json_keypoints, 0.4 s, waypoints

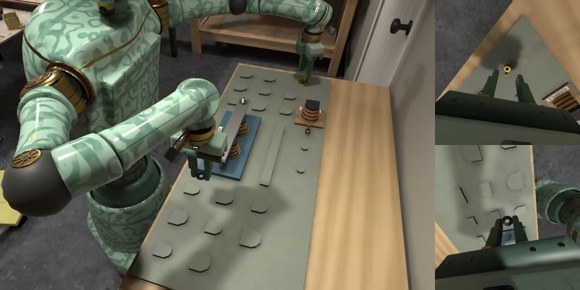R 426 -224 120, 0 0 -100, -100 1 0, 23. L 598 391 62, 0 0 -100, 52 -85 0, 37. Base. Camera 613 -673 686, -22 68 -70, 95 31 0
{"right": {"points": [425.6, -223.9, 240.4, 447.0, -224.0, 120.4, 404.5, -223.7, 120.3]}, "left": {"points": [598.6, 391.0, 181.9, 613.2, 366.6, 61.9, 583.5, 415.1, 61.9]}, "base": [0.0, 0.0, 0.000]}

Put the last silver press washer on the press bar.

{"right": {"points": [434.7, -153.5, 249.7, 449.7, -153.5, 129.7, 419.9, -153.3, 129.7]}, "left": {"points": [598.8, 391.3, 181.7, 613.4, 366.8, 61.7, 583.6, 415.3, 61.7]}, "base": [0.0, 0.1, 0.000]}
